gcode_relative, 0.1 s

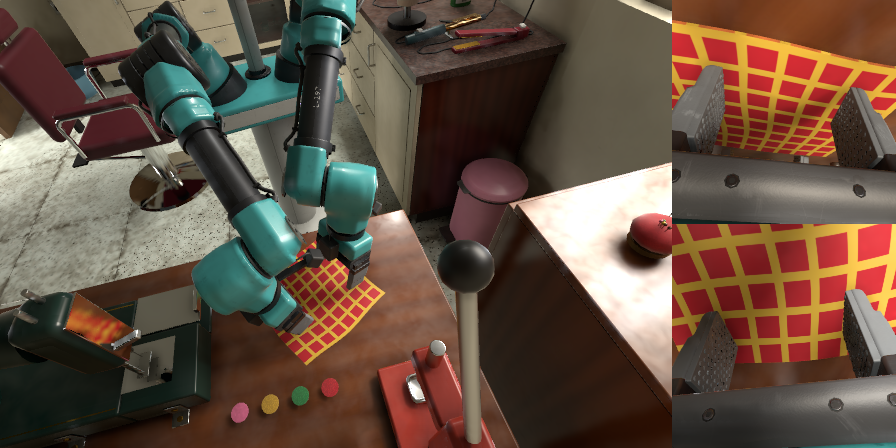R 816 -105 29, -11 24 -96, 92 38 -1, 79. L 767 14 27, 10 -24 -97, 92 39 0, 79. Camera 1113 -47 599, -62 12 -78, 32 94 -11

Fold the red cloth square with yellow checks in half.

T1 G91 G1 X-0.4 Y0.2 Z-3.7
T2 G91 G1 X0.1 Y0.0 Z-3.3
